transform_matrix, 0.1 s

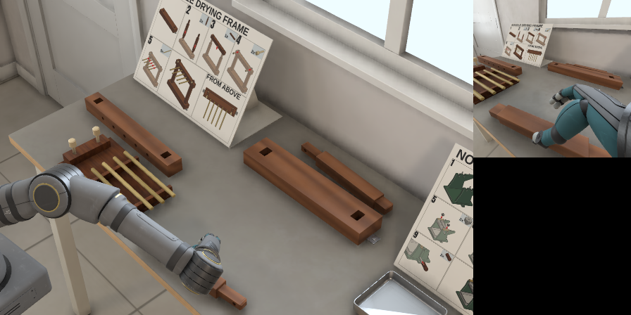R 368 -355 75, -1 64 -77, 100 1 0, 58, tips 13 4 104, 18 75 106, 3 75 105. Base. Camera -353 -1121 1280, 56 49 -67, 65 -76 -2
matrix: -0.004 1.000 -0.006 0.368 0.765 0.007 0.643 -0.355 0.643 -0.002 -0.765 0.075; gripper: 0.058; thumb: 0.013 0.004 0.104; index: 0.018 0.075 0.106; middle: 0.003 0.075 0.105
base: 0.000 0.000 0.000

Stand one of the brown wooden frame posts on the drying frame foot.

matrix: -0.003 1.000 -0.004 0.368 0.767 0.005 0.641 -0.355 0.641 -0.001 -0.767 0.067
